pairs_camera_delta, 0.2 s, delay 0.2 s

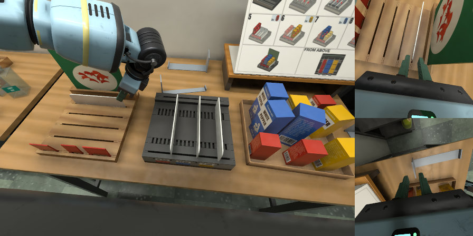R 607 -29 420, 0 58 81, -10 81 -58, 26. L -188 -80 511, -59 43 69, 10 -81 58, 22. Base. Camera 1278, 0 -58 -81

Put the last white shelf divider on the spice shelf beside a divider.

R: position x=+0 y=+0 z=+0 | L: position x=-17 y=+13 z=+20 rotation rx=+0.0 ry=+0.0 rz=-0.1 grip=+1 | base forward=+0 left=+0 turn_left=+0.0
